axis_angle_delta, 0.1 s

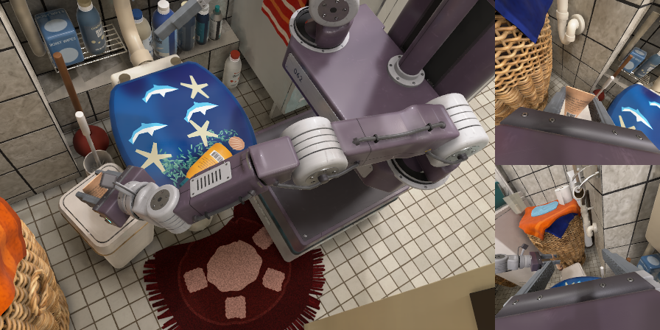R 443 -286 764, 86 9 -50, 7 -100 -5, 110. L 664 -98 531, 39 -67 -63, -86 -51 0, 49. Camera 654 297 1361, -33 -32 -89, -86 49 15

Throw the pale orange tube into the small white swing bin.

right position: 0.0 0.0 -2.1
left position: 0.0 0.0 -2.1; gripper: 4.0
